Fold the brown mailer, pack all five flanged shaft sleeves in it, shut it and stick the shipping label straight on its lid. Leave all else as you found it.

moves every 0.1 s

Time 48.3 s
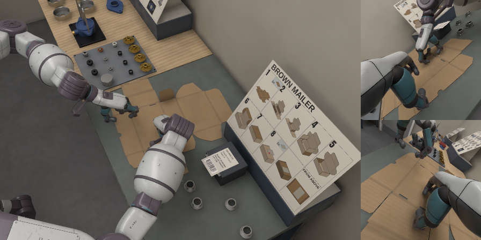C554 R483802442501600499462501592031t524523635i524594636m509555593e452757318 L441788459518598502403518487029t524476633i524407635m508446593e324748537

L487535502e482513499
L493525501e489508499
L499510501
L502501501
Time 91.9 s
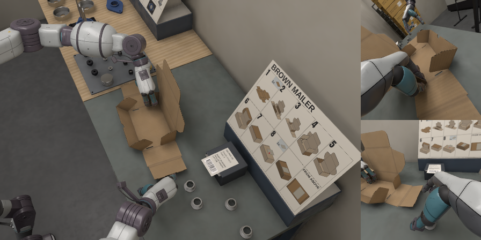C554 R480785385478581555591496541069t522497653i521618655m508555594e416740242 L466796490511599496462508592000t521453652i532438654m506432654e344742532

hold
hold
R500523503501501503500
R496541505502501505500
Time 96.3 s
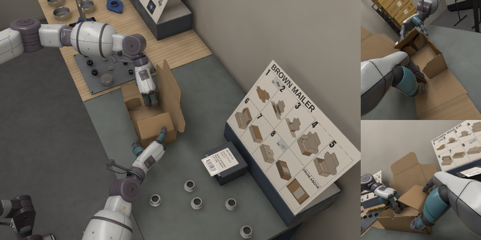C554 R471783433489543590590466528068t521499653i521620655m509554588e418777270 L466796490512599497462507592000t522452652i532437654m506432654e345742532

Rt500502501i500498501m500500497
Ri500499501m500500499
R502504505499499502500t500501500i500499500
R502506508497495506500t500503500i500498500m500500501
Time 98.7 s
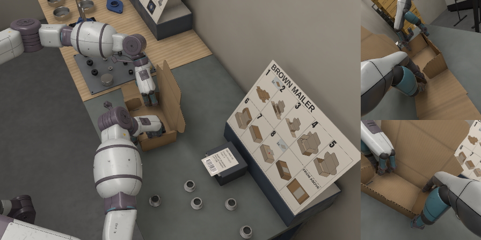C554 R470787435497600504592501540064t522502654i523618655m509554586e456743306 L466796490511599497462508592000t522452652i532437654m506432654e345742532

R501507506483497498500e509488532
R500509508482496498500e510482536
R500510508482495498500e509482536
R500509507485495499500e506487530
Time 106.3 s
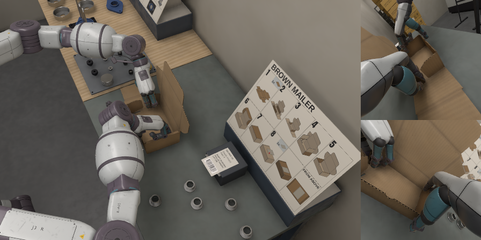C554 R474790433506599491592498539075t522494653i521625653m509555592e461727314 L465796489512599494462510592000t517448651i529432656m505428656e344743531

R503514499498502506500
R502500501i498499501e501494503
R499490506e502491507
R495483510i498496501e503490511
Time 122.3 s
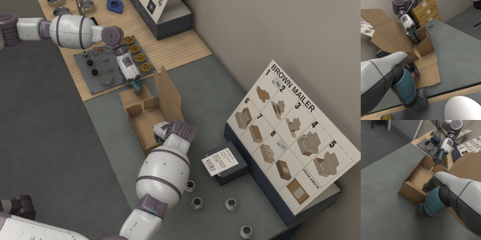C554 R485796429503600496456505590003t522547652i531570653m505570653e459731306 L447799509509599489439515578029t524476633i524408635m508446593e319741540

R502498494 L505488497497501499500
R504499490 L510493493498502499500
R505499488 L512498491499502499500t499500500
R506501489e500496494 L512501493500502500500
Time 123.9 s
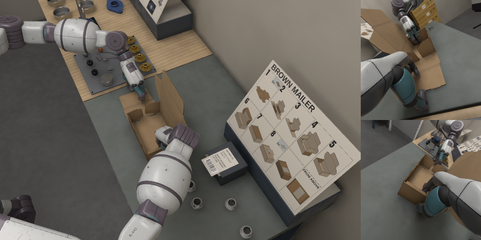C554 R487796424503600496456505590003t522546652i531569652m505569653e458730302 L451800502510599487441516579031t523478634i524408635m508446593e324743538

L504493495t502498499
L505488495t502497498
L506485493t503496498
L507481490t503495497e503491502
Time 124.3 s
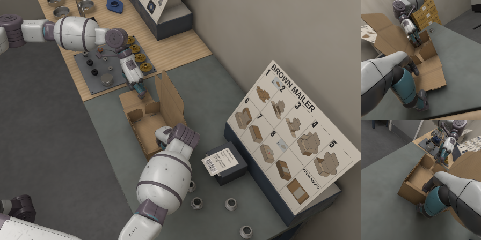C554 R487796424503600496456505589003t522546652i531569652m506569653e458730302 L452795501510599487441516579032t523479635i524408635m508446593e324742539

L509479487e505490502
L511481482t502495497e507492501
L512485480t502496498
L512490480
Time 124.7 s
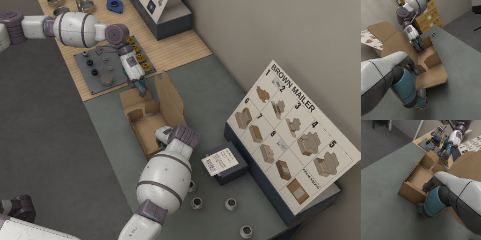C554 R487796424503600496456505590003t522546652i531569652m506569653e458731302 L455786495510599487441516579027t524474632i524408635m508446593e327738539

L511492482
L505490494t501500501
L499485506499498500500t498503504i499499502
L494485511498492502500t496507509i498496507
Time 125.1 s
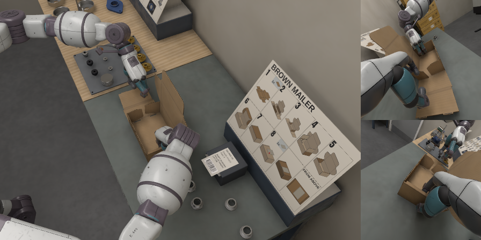C554 R487796424503600496456505589003t522546652i531569652m506569653e458731302 L456780491510599486440517578027t526474633i524407636m508446593e329736539

L491489510498486505500t495510514i497494511
L491493509497484506500t497509515i498490516e481487507
L491497509495484505500t501511512i499494511e479489506
L491501510493484504500t502510507i500491506
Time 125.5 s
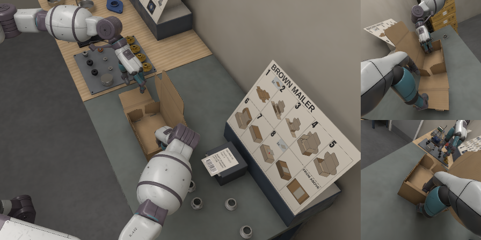C554 R487796424503600496456505589003t522546652i531569652m506569653e458730302 L451776495506598484423515562045t522486650i521396653m508446593e320731542

L492505510492484504500t502510503i500490502
L492507509491485503500t499511501i500487501
L492506510491485503500t499509500
L492506510491485503500t498506500
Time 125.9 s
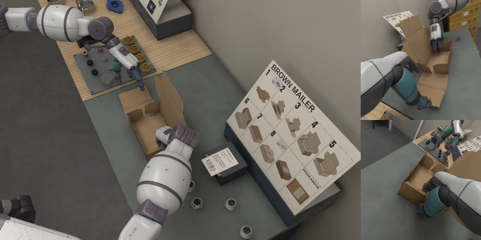C554 R487796424503600496456505590003t522546652i531569652m506569653e458730302 L446777499506596472410517540065t522500653i521383655m508446593e311731544

L492507509492485503500
L492507509492484503500
L491507509491484503500
L491507509491485503500e478492502
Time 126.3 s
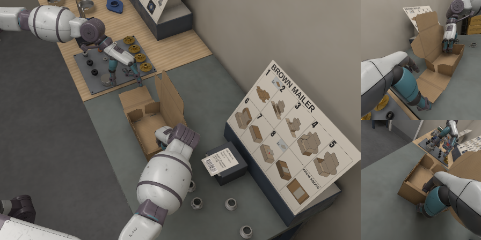C554 R487796424503600496456505589003t522546652i531569652m506569653e458730302 L442779502509592462402516515068t521502653i522382655m508446593e301730545

L492506509491485503500e480493501
L492506510491484503500e480495500
L491508509491485503500
L491507508492485503500
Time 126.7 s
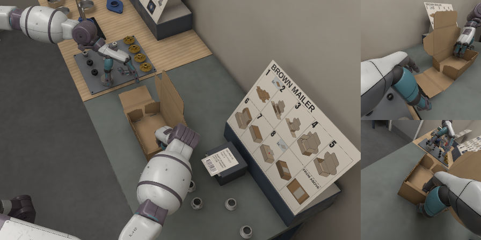C554 R487796424503600496456505590003t522546652i531569652m506569653e458730302 L438781505515587453401512490068t521502653i522382655m508446593e292727545

L491507509492484503500
L491507509492484503500
L491507508492486503500
L496505505495492502500
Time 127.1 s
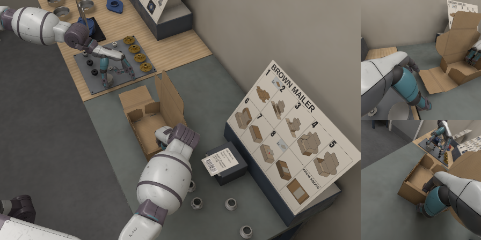C554 R487796424503600496456505590003t522546652i531569652m506569653e458730302 L433783509523581447406505466068t521502653i522382655m508446593e284725545

L500503502498497501500
hold
L503502501
hold
hold
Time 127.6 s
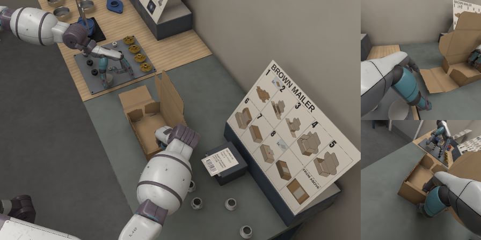C554 R487796424503600496456505589003t522546652i531569652m506569653e458730302 L433783509524581446407504464068t521502653i522382655m508446593e284725545

L503503501
L504504502
hold
hold
hold
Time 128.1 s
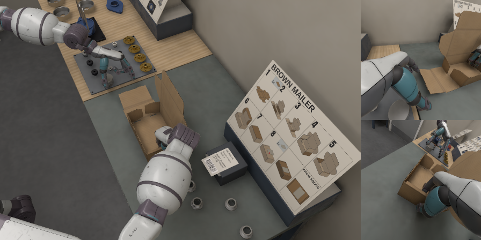C554 R487796424503600496456505589003t522546652i531569652m506569653e458730302 L433783509524581446407504464068t521502653i522382655m508446593e284726545

L503513501499500501500
L504525502498500501500
L504531502497500501500
L504528502497499501500e506506500
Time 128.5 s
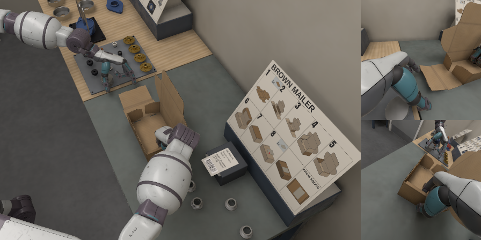C554 R487796424503600496456505589003t522546652i531569652m506569653e458730302 L434791509523579444407502464068t521502653i522382655m508446593e286729545

L506521496496499500500
L509511488496500500500
L512504480498498500500
L514498476499496500500
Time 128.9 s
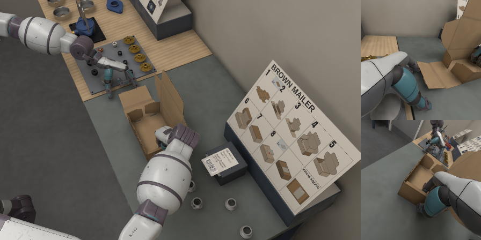C554 R487796424503600496456505589003t522546652i531569652m506569653e458731302 L437797504524577440407500462068t521502653i521382655m508446593e290731544

L513492475502494497500
L511488477505493493500e497514496
L509485479507492491500e493524493
L508484479506491492500e496527492
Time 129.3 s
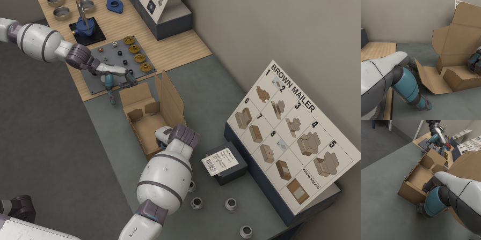C554 R487796424503600496456505589003t522546652i531569652m506569653e458730302 L441791494536577448412510454068t521502653i521382655m508446593e290737543

L509484478506490491500e500527492
L511485474506490489500
L512487470505492487500
L512491468502493485500
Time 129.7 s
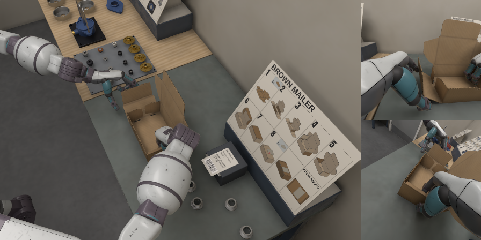C554 R487796424503600496456505590003t522546652i531569652m506569653e458731302 L445784483555573460422527443069t521502653i521381654m508446593e291751538

L512496470499495483500
L510501477497499485500
L508504484496502488500i501502501e495531481
L507505488495503489500e494527482
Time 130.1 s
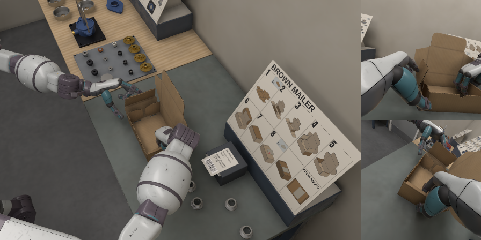C554 R487796424503600496456505589003t522546652i531569652m506569653e458730302 L449781473570558459431541440069t521502653i521380654m508446593e290768529

L507506490495504490500i501503501
L507506493495507494500
L508505497494511497500i500504501
L508504500494512499500i500504500
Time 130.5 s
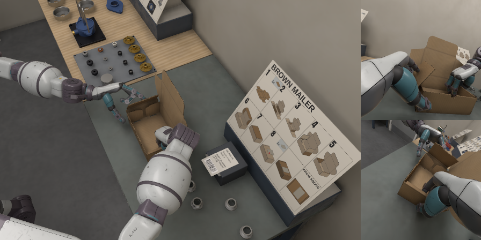C554 R487796424503600496456505590003t522546652i531569652m506569653e458730302 L451781468571547447429543444068t521502653i522381655m508446593e289774526

L507504500494511500500
L507504499495510501500
L507504499495509503500
L507505499495509505500
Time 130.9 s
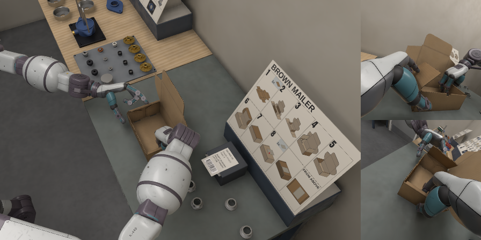C554 R487796424503600496456505590003t522546652i531569652m506569653e458730302 L453782467561543434421538452067t521502653i522383655m508446593e293767530

L508506499495509505500i499501500
L508506498496508507500i499500500
L508508497497507509500
L508508497498506510500
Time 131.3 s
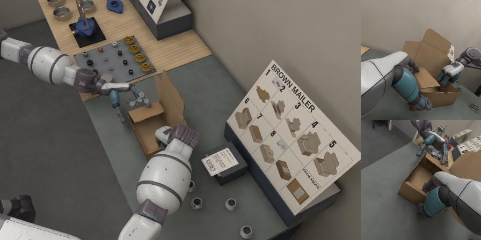C554 R487796424503600496456505590003t522546652i531569652m506569653e458730302 L454783466550544425414529459068t521502653i522382654m508446593e301754537

L507507498500503512500
L505506499504500513500
L504504499509498513500i498501501e521455512
L504503499513498512500e520460509
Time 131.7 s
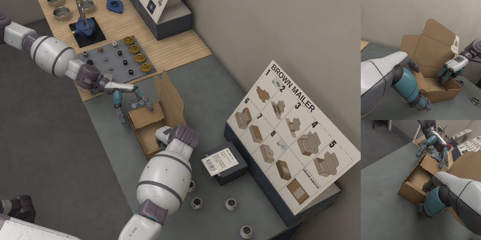C554 R487796424503600496456505590003t522546652i531569652m505569653e458730302 L455784465542555428410517460068t521502653i522383655m508446593e310737542

L503503498514498512500e522462507
L503503498514498512500i498500500
L504502499515498512500i498501499
L504503499515498513500
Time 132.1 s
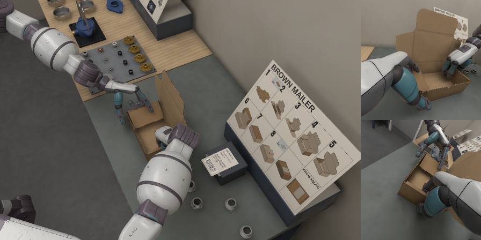C554 R487796424503600496456505590003t522546652i531569652m505569653e458731302 L456785464535575443409513460068t521502653i522382655m508446593e319724544

L504503499515498513500
L503503499515498512500
L503503500515498512500e530475495
L503502500515499512500i497501500
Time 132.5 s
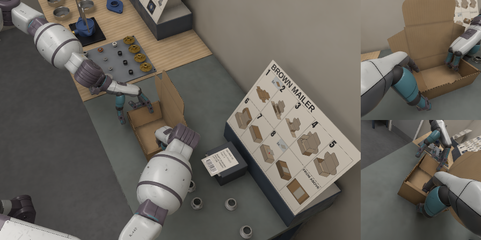C554 R487796424503600496456505590003t522546652i531569652m505569653e458730302 L455786465523590463409507460068t521502653i522381654m508446593e330713543

L504502500516500512500
L504503500515499512500
L503502501512500510500
L503502501509501508500e523484491
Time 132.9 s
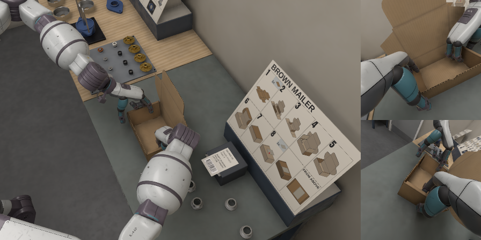C554 R487796424503600496456505589003t522546652i531569652m505569653e458730302 L455787465509598483408502461068t521502653i521381654m508446593e343705539

L503503502508501507500
L503504501508501508500i498502500
L504505500510501510500
L505508498513502511500
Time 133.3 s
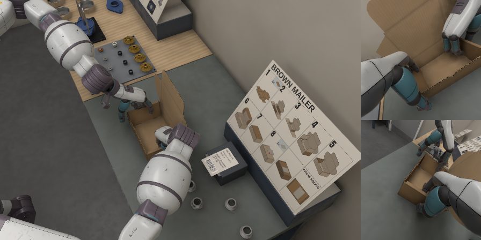C554 R487796424503600496456505590003t522546652i531569652m505569653e458731302 L455787465499600497407498465068t521502653i522381655m508446593e352700534

L506510497514504513500e538484479
L505511496513505513500e535485479
L505510497510504511500e529489481
L504509498508502509500i499502500e524495484
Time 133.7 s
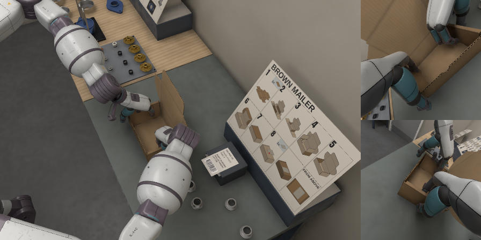C554 R487796424503600496456505589003t522546652i531569652m505569653e458730303 L456789464484597517405489470068t521502653i520382654m508446593e365694526

L503509498507502508500e520496486
L504508497507502507500
L505507497511503508500
L502509496514503510500i500502500
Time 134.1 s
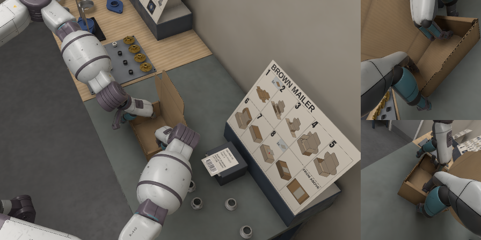C554 R487796424503600496456505590003t522546652i531569652m505569653e458730302 L456792463475592531405483473068t521502653i520382654m508446593e375692518

L502506497513502508500
L502504500510499506500
L501501504506495503500
L500499507502492500500e504497496
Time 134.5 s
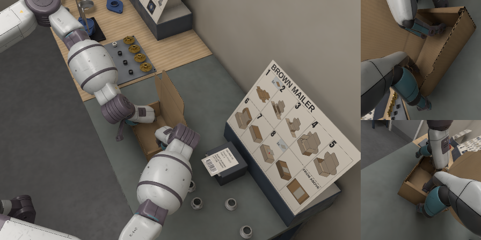C554 R487796424503600496456505589003t522546652i531569652m505569653e458730302 L456792462467584544407480469068t521502653i523382654m508446593e383691510

L499499509501490499500e501498499
L499499509501490500500e501500499
L500499509501490500500e501500499
L500501507500491500500i496502501e501501499
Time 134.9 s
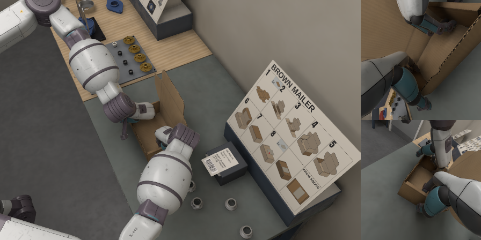C554 R487796424503600496456505589003t522546652i531569652m505569653e458731302 L455791464464584540411481459068t521502653i525382655m508446593e384690510

L500502507
hold
hold
Li493501499
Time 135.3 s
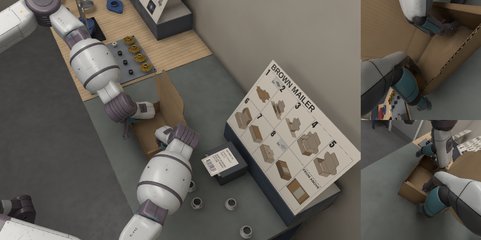C554 R487796424503600496456505589003t522546652i531570652m505570653e458731303 L455791464463584539412481457068t521502653i525383656m508446593e383690510

L500502507500496499500t500504500i492497499
L501498509496496493500
L501494510492495488500i491497498
R501516497 L501494511489495487500i491497498
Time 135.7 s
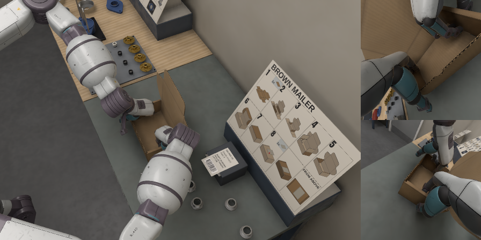C554 R487796424503600497456504589003t522547652i531570652m505570653e458731303 L456789465470590532411486457073t521506653i523381656m508446593e378690515

L501495511488495488500i491497497e468504526
L500496510487495488500m501500499e467506525
L499498510487495488500i496497498e467511524
L498504509490496489500i500499500e469514522
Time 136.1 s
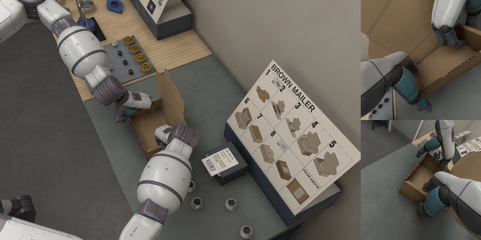C554 R486796425503600497456504589003t523548651i531572653m505571653e458731303 L456789465483598515410491458075t521506653i518377654m507445593e366694525

L499509509493497490500i502501501e475514517
L499512508i503502501e484512511
L498515507497496496500e493512505
L498515507m502500501e493510505
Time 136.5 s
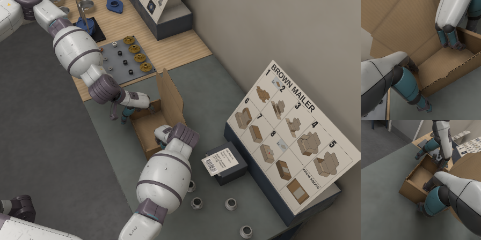C554 R486796425503600497456504589003t522549651i531573653m505572653e458731303 L457791466492599510409497459074t521506653i520379655m508445592e362697528

L498513507497496499500i501500500
hold
Lm501500501
hold
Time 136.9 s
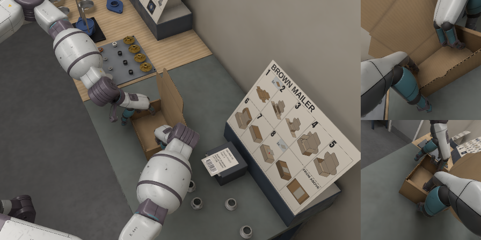C554 R486796425503600497456504589003t522550651i531573653m505572653e458731303 L457792465493599511409498459074t521506653i521379655m509446593e363698528

hold
R502516496 L500506508499496503500m501500500
R501516498 L501504508502497506500
L503502508503497508500
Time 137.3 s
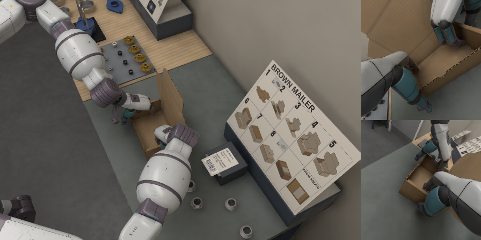C554 R486796425503600497456504590003t522549651i531573653m505572653e458731303 L457792466487598516409495460073t521506653i521379655m509447593e365697526

L504500507504498508500
L504498505507498509500e519488485
L503496503510498509500
L503492503508498505500m500499501
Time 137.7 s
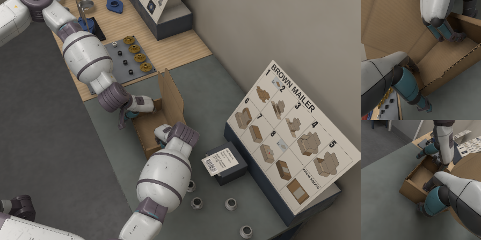C554 R486796426503600497456504590003t523549651i531573653m505571653e458730304 L457791467475592530410489458074t521506653i522379655m509446593e374692519

L501490503502499499500
L500488505496499493500
L500489506491499490500
L500495507487500490500e468506523
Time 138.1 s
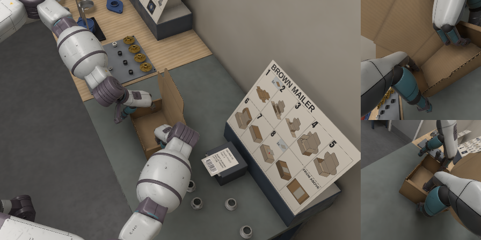C554 R486796426503600497456504590003t523549651i531573653m505571653e458730304 L457786468484596522409495459074t521506653i523379655m509446594e369691523

L501499507486501490500i497499500m500500499e465509524
L501501506487502492500e467510521
L501503504489502494500i497499499
L501510502
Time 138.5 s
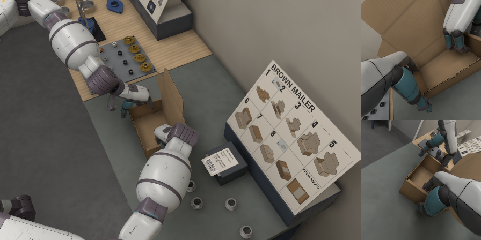C554 R486796426503600497456504590003t523549651i531573653m505571653e458730304 L457787470494600506407497463073t521506653i522380656m509446593e357694531

L501517501
L502519501499499500500i498496498
L501522500i498494497m499500501
L500523501498500502500i498492496m499499502
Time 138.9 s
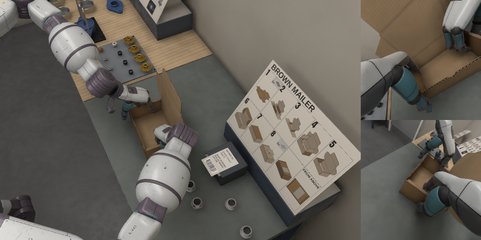C554 R486796426503600497456504590003t522549651i531573653m505571653e458730304 L457789470498600508407501463071t521506653i521383656m509446592e356698532

Li498491495
Li498490494
L501522501i498491496
Lm499499502
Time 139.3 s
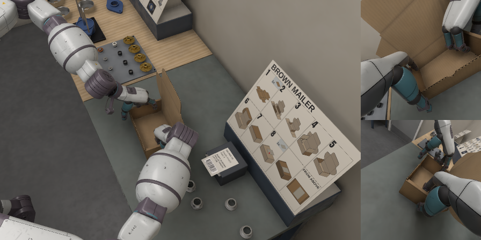C554 R486796426503600497456504590003t522549651i531573653m505571653e458731304 L457789470500600508407503463076t521506653i521374651m509446592e356699532

Li498497500
R502516497498499501500
Li498500501
Li498501501
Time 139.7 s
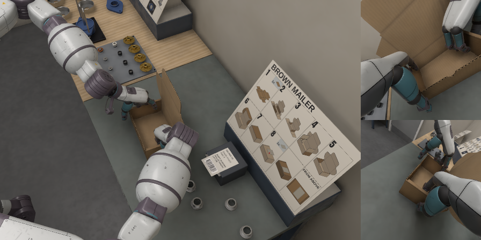C554 R486796426503600497455504589003t522549651i531573653m505571653e458731304 L457789470500600508407503462076t521506653i521374653m509446592e355699532

hold
R501514497 Li498502501
R499506498498503501500 Li498503501
R497497500498506501500t502520492i499486495m501492497 Li498504501m499499503
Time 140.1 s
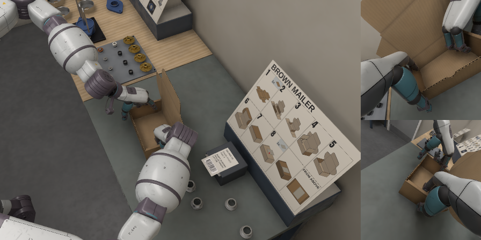C554 R485796425503600496458505591003t522549651i531573653m505572654e458730303 L458789470501600508407504463075t521506653i521375654m509446592e355699532

R497496501t501507498i499495499m500497499 Lm499498503
R500497501499502500500t500500499i500501500m500500499 Li498504501
Rm500501500
Rt500500499i501501499 Li498505501m499498503
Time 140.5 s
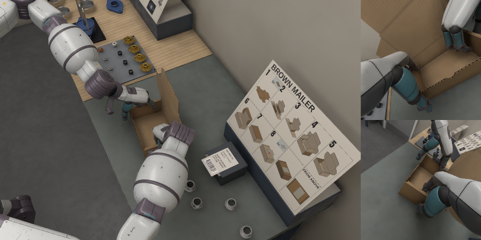C554 R484794425503600495461506592007t522546651i531574654m505573654e458729302 L458789470500600508407504462075t521506653i521376654m508446592e355699532

R502502502i500501500m500500499
Rt500498500i500503500m500502499
Rt500491501i500508501m500508500
Rt500484502i500512501m500513501 L499521502496500506500
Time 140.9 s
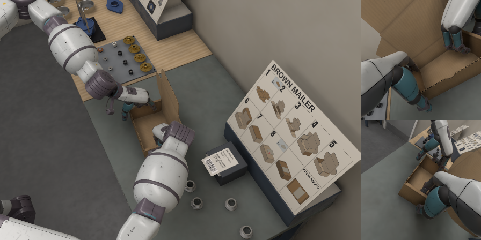C554 R484794425503600495461506592018t522541652i531580654m505578654e458729302 L458789469500600508407503462074t521506653i521378655m508446593e356699532

Ri499510501
Rt500492501m501505501 Li498503500
Ri499501500
Ri500499500
Li498503500
